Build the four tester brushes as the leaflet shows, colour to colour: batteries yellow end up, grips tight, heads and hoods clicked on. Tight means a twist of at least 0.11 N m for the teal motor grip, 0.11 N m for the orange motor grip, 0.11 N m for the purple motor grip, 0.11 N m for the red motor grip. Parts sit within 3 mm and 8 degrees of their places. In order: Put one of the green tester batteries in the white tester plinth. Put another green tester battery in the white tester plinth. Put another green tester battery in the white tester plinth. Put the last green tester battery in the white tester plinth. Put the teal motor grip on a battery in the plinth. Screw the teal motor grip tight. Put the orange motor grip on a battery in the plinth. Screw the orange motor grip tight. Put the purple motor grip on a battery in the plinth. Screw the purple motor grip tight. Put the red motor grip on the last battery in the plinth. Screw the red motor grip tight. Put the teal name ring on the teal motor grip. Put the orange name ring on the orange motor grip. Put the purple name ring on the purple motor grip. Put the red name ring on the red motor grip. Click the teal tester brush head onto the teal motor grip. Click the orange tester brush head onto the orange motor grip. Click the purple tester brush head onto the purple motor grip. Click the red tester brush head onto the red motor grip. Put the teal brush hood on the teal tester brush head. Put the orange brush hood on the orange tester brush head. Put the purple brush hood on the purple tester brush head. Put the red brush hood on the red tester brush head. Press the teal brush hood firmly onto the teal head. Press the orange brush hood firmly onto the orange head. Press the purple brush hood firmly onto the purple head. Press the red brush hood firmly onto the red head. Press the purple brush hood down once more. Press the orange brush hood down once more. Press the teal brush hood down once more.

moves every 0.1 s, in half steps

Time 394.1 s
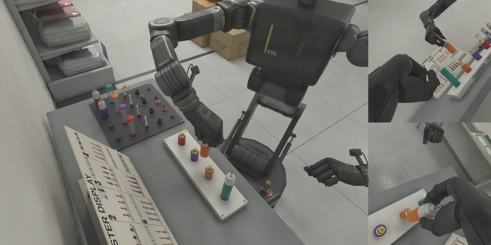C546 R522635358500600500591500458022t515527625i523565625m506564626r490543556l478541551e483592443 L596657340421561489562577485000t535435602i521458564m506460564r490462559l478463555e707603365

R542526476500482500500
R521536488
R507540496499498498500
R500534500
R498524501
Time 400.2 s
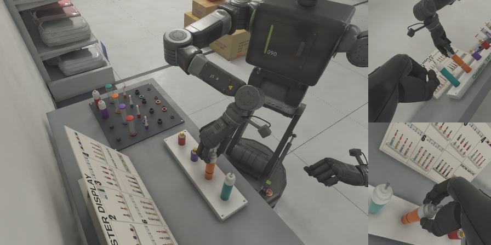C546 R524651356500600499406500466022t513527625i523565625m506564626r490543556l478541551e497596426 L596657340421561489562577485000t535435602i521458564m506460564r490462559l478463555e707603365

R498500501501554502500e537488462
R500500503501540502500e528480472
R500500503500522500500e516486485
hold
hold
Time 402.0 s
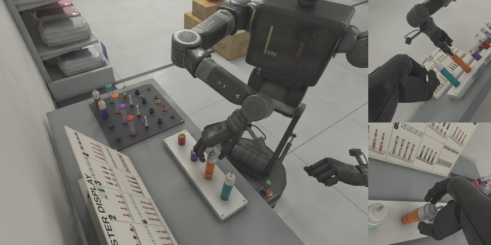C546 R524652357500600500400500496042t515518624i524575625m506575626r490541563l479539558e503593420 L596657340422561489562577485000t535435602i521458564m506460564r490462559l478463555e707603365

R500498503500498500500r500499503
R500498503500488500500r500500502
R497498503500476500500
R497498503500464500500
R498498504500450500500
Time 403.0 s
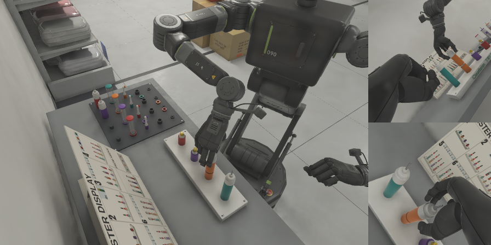C546 R524652356500600500455500411042t515518624i524575625m507575626r490540566l479539559e487588437 L596657340422561489562577484000t535435602i521458564m506460564r490462559l478463555e707603365

R500496503499396498500e466492559
R498496501499408498500e479480540
R498498501499420498500e491480523
R500500500499426498500
R499496498499430498500
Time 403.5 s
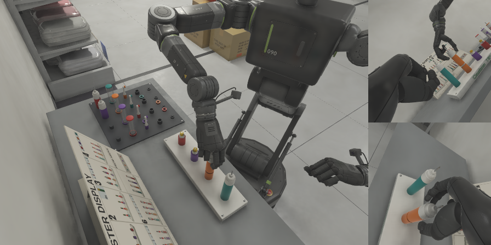C546 R525651355500600500530500405042t515518624i524575625m507575626r490540566l479539559e482585446 L596657340421561489562577484000t535435602i521458564m506460564r490462559l478463555e707603365

R497498500499432498500
R498496501499430498500e502562493
R498498501500422500500e513588481
R500502503500412500500e527578463
R500498503499420498500
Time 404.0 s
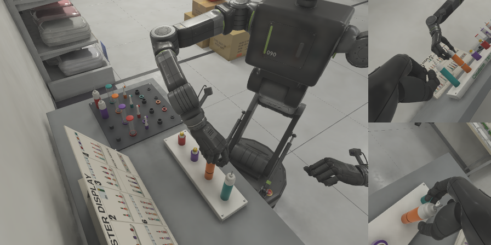C546 R525651355501600500584500446042t515518624i524575625m507576626r490540566l479539559e484600442 L596657340422561489562577484000t535435602i521458564m506460564r490462559l478463555e707603365

R500498503500436500500
R500496503498458501500
R500498503
hold
Rt500501500i500499500m500498500
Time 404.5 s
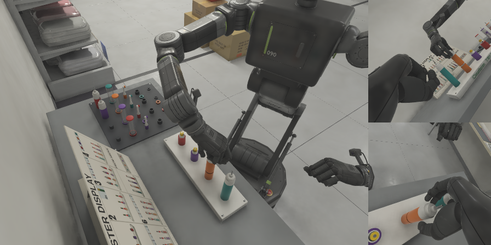C546 R526651355500600500595499468042t515518624i524575625m507575626r490540566l479539559e489602436 L596657340422561489562577485000t535435602i521458564m506460564r490462559l478463555e707603365

Rt500505500i500495500m500494500
hold
Rt500505500i500496500m500494500
Rt500504500i500496500m500494500
Rt500504500i500496500m500494500
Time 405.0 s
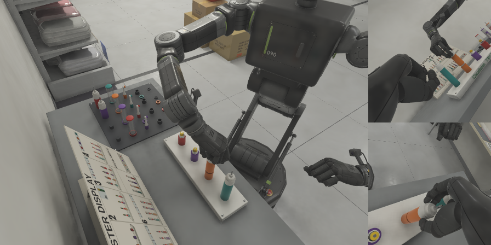C546 R526651355500600500595500468028t515525624i524568625m507567626r490540566l479539559e489602436 L596657340422561489562577485000t535435602i521458564m506460564r490462559l478463555e707603365

Rt500504500i500496500m500494500
Rt500501500i500495500m500499499
Ri500499500m500497499
R498500504500512500500t501507498i499498499m500495498r500500499l500500499
R497500503500530500500t501513497i499496499m499492498r500500497l500500497
R497500503500552500500m499493497e476488537
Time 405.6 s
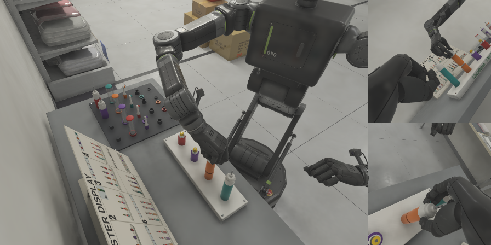C546 R526652355500600500589500455024t515527624i524566625m506565626r490540564l479539557e487602439 L596657340422561489562577485000t535435602i521458564m506460564r490462559l478463555e707603365

R500500503500572500500t501512497i499495498m499492497r500500497l501500497
R500498503500580500500t501513497i499494498m500491497r500500497l501501497
R498498501500580500500t501515496i499493498r500500497
R498498501500578500500r500500497l500500498
R498498504499576498500r500501497l500500498
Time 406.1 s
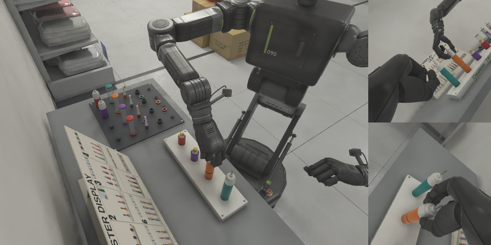C546 R525652355500600500539500408023t515527624i523565625m506565626r490540560l479540554e481595447 L596657340421561489562577485000t535435602i521458564m506460564r490462559l478463555e707603365

R498498504499578498500e497494503
R498498504500582500500
R498498501500584500500m500490496r500501498l500501499
R498498501500586500500
R500498503500588500500
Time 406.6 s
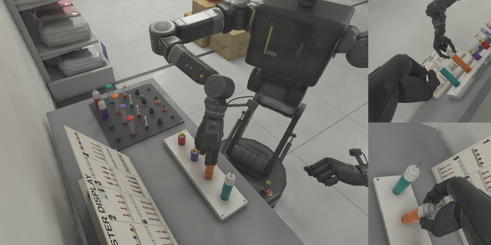C546 R524652356500600500467500406023t515527624i524566625m507564626r490542557l479541552e483596444 L596657340422561489562577484000t535435602i521458564m506460564r490462559l478463555e707603365

R500498503500588500500r499501499l500501499e537506441
R500498500501588502500e543504436
R498498501501586502500e549506434
R500498503500586500500e552512437
R500498503500588500500e554510440
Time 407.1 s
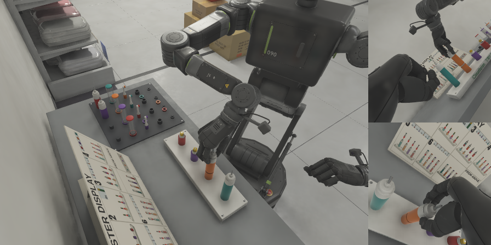C546 R524652357500600499410500457023t515527624i524565625m507564626r490543556l478542551e494599429 L596657340422561489562577485000t535435602i521458564m506460564r490462559l478463555e707603365

R498498501500582500500e553488444
R498498501500566500500e545468453
R498498501500544500500e533466468
R498498501500522500500e517480483
Rt501514496i499495498m499493497
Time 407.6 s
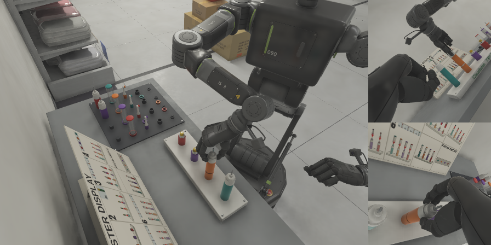C546 R524652357499600499400499499023t515527624i523565625m507564626r490543556l478542551e503594420 L596657340422561489562577485000t535435602i521458564m506460564r490462559l478463555e707603365

Rt501512497i500496499
Rt501513497
Rt501511497m500494498
hold
Rt500505499i499498500m500497499
Rt500500501i500501500m499500500
Rt500499500m500501500
R500498503t500499500i500502500m500502500
Rt500498500i500503500m500503500
Rt500497500i500504500m500504500
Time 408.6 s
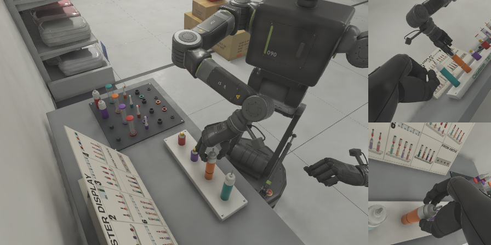C546 R524651357500600500400500499029t514523625i524568625m506567626r490543556l478542551e503593420 L596657340422561489562577485000t535435602i521458564m506460564r490462559l478463555e707603365

Rt501493500i500507500m500509500r500500503l500499504
Rt501496499i500506500r500499504l500499503
Rr500498507l501498506
Ri500502500l500499503
Rr500501503l500500503
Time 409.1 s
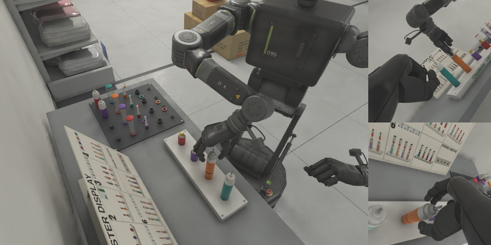C546 R524652357500600500400500499041t515519624i524575625m506575626r490541563l478539557e503593420 L596657340422561489562577485000t535435602i521458564m506460564r490462559l478463555e707603365

Rr500500502l500500502
R500498503500492500500r500500502
R500498503500482500500
R498498501500466500500r500499501l501500501
R498498501500454500500
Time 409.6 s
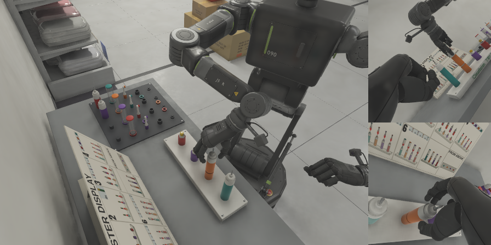C546 R524652357500600500402500481041t515519624i524575625m506575626r490540566l479539559e501593421 L596657340422561489562577485000t535435602i521458564m506460564r490462559l478463555e707603365

R497498503500434500500
R500498503500412500500e449478555
R500498503500398500500e442478568
R500498503499392498500e443484572
R500500503499392498500e449492573
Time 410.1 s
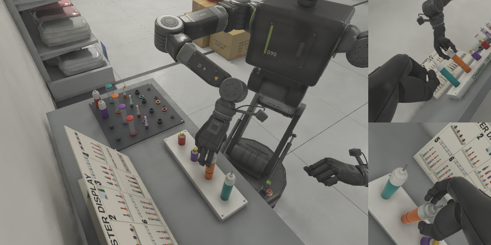C546 R524652356500600500448500415041t515519624i524575625m506575626r490540566l479539559e488589435 L596657340422561489562577485000t535435602i521458564m506460564r490462559l478463555e707603365

R500498503499394498500e461492566
R498494501499402498500e474482550
R498498501499418498500e486480527
R498498501499426498500
R497496500499430498500
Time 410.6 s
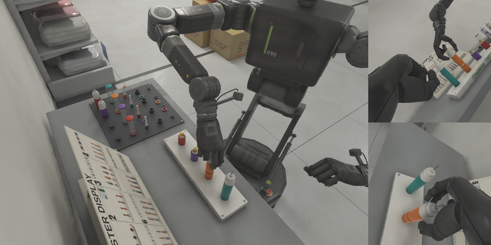C546 R525652355499600500525500403041t515519624i524575625m506575626r490540566l479539559e482585446 L596657340422561489562577485000t535435602i521458564m506460564r490462559l478463555e707603365

R497494500499434498500
R500498500499434498500e502544496
R501500502500426500500e510576487
R500500503500418500500e521584472
R500500503500414500500
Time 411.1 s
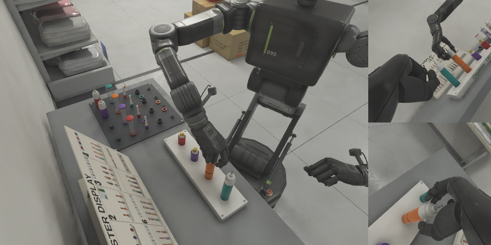C546 R525652355500600500579500439041t515519624i524575625m506575626r490540566l479539559e483598444 L596657340422561489562577485000t535435602i521458564m506460564r490462559l478463555e707603365

R498498501499426498500
R501496502499446498500
R500498503500470500500
hold
hold
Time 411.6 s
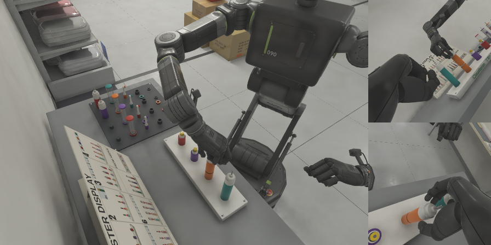C546 R526652355501600500595499469041t515519624i524575625m506575626r490540566l479539559e489602436 L596657340422561489562577485000t535435602i521458564m506460564r490462559l478463555e707603365

Rt500502500i500497500m500495499
Rt500504500i500496500m500494499
Rt500503501i500496501m500494500
Rt500503501i500496500m500495500
Rt500503500i500495500m500495500
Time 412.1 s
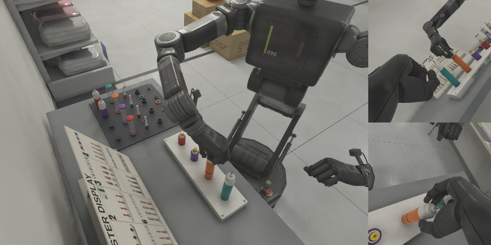C546 R526652355501600500595500468031t515523625i524570626m506567625r490540566l479539559e489602436 L596657340422561489562577485000t535435602i521458564m506460564r490462559l478463555e707603365

Rt500505500i500494500m500495500
Rt500505500i500495500m500495500
Ri500494500m501500500
R500498503500506500500t500503499i499497499m500498499
R497500503500520500500t500509497i499495498m500495497r500501498l500500499
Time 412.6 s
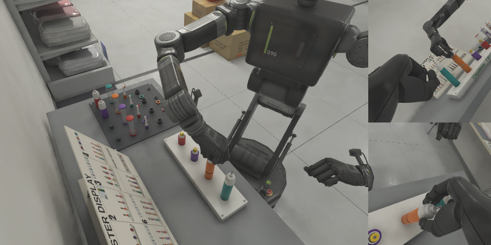C546 R526652355501600500593500462024t515526624i524565625m506565625r490540565l479539559e488602437 L596657340422561489562577485000t535435602i521458564m506460564r490462559l478463555e707603365

R497500503498540501500t501513496i499494498m500493497r500500497l500500497
R497500503498562501500t501511497i499495498m500494498r500500497e470484545
R497498503500578500500t501511497i499494498r500500497l501500497e468472547
R497498503500582500500t501513497i499493498m499493498r500500497
R498498504500582500500t502514497i498492498m499491497r500500497l501501498
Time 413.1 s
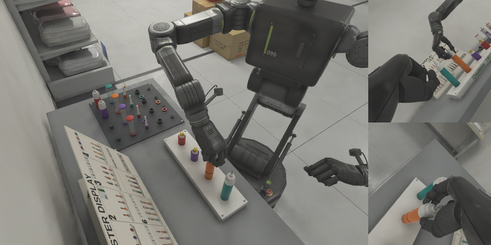C546 R525652355500600500557500418023t515527624i524565625m506565625r490540561l479540555e482597446 L596657340421561489562577485000t535435602i521458564m506460564r490462559l478463555e707603365

R498498504499578498500r500501497l500500498e490478519
R498498501497576500500l500500498e496490508
R497500503498578501500r500501497l500500498
R498498504500582500500
R498498501500586500500
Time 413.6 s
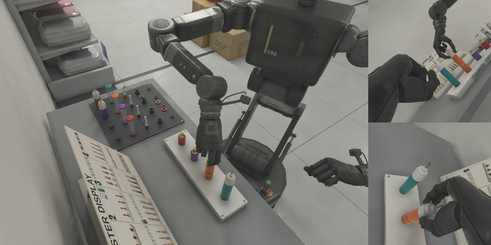C546 R524652355500600499489500401022t516528624i524565625m506565625r490541557l479540552e482595447 L596657340421561489562577485000t535435602i521458564m506460564r490462559l478463555e707603365

R498498501500588500500m500492497r500501499l500501499
R498498501500588500500e533506445
R500498503500586500500e539504440
R500498503500586500500t499513496i499492498r499501499l500501499e543506436
R500498503500588500500t499509498i500494499m500495498e551512435
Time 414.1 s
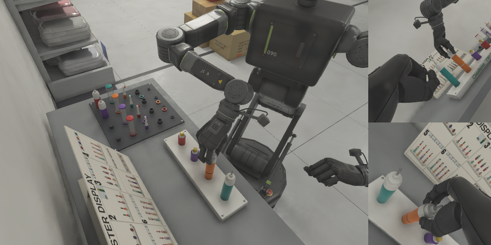C546 R524652356500600499422500437023t515527624i524565625m506564625r490542556l478542551e490597434 L596657340422561489562577485000t535435602i521458564m506460564r490462559l478463555e707603365

R498498501501588502500e555514437
R500498503503586500500t500510497e556500442
R498498504500572500500t501511497e548476451
R498498504500556500500i499496498e537464462
R498498504500534500500e524472475
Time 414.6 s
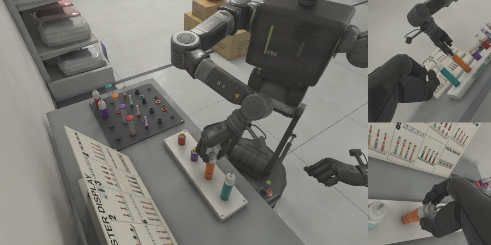C546 R524652357500600500400500497023t514526624i524564625m506564625r489543556l478542551e502595421 L596657340422561489562577485000t535435602i521458564m506460564r490462559l478463555e707603365

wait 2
R500498503500500500500
Rt501510498
Rt501504499i499498499m500498499
Rt500499500i500501500m500501500
Rt500499500
Rt500498500i500502500m500502500
Rt500498500i500502500m500502500
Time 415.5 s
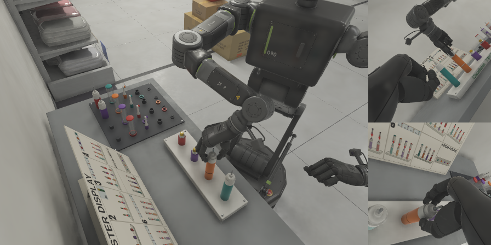C546 R524652357500600500400500499028t515524624i524566625m506567625r489543556l478542551e503594419 L596657340422561489562577484000t535435602i521458564m506460564r490462559l478463555e707603365

Rt500496500i500504500m500504500
Rt500494500i500507500m500508500r500500503l500498504
Rt500496500i500507500r500499504l500499503
Ri499505500r500498507l501498505
Rr500499504l501499503
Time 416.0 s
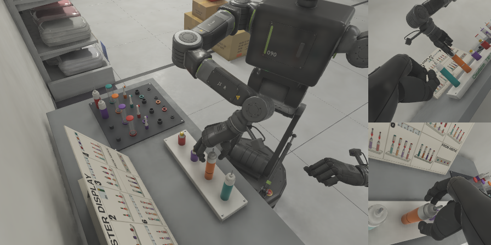C546 R524652357500600500400500499041t515519624i524575625m506575625r490541562l478540555e503594419 L596657340422561489562577485000t535435602i521458564m506460564r490462559l478463555e707603365

R498498501500492500500r500501503
R498498501500480500500r500500502l500500502
R497498503500466500500
R500498503500454500500r500500502l500500502
R500498503500434500500r500500502e461482537
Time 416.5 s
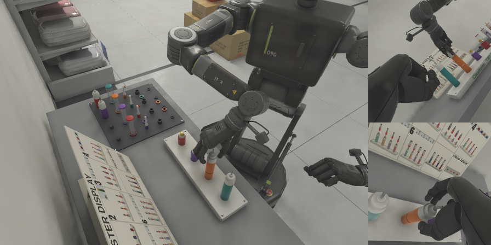C546 R524652357500600500404500471041t515519624i524575625m506575625r490541565l478539558e499592423 L596657340422561489562577485000t535435602i521458564m506460564r490462559l478463555e707603365

R500498503500412500500l501500501e449478555
R498498501499398498500r500499501l501500501e442480568
R500498503499394498500e443486572
R500498503499392498500e449492573
R500498503499392498500e459492564
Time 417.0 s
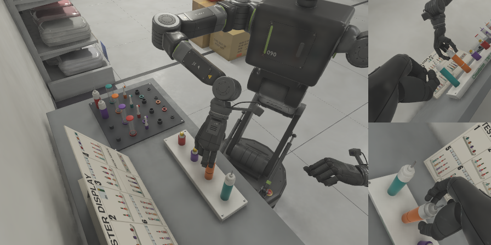C546 R524652356500600501466500406041t515519624i524575625m506575625r490540566l479539559e486588439 L596657340422561489562577485000t535435602i521458564m506460564r490462559l478463555e707603365

R498496501499402498500e472482548
R498498501499418498500e486480530
R500496500499428498500
R497496500499430498500
R498498501499430498500
